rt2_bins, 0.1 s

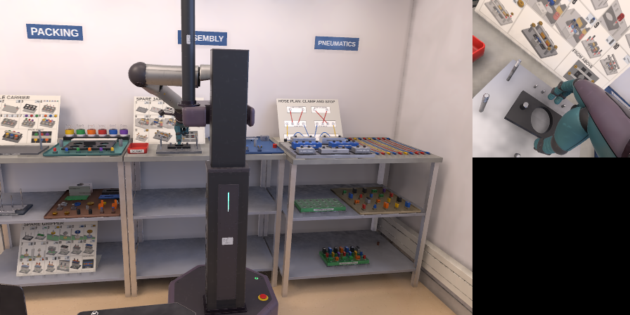R 462 198 51, -1 -1 -100, 100 0 -1, 71, tips 15 3 124, 24 89 125, 6 89 125, -10 42 60, -22 40 54. Base. Camera -1489 186 472, 96 -15 -25, -15 -99 3

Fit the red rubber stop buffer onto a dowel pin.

0 129 112 139 128 128 130 123 128 131 128 128 125 128 128 125 128 128 128 128 128 128 128 128 128 128
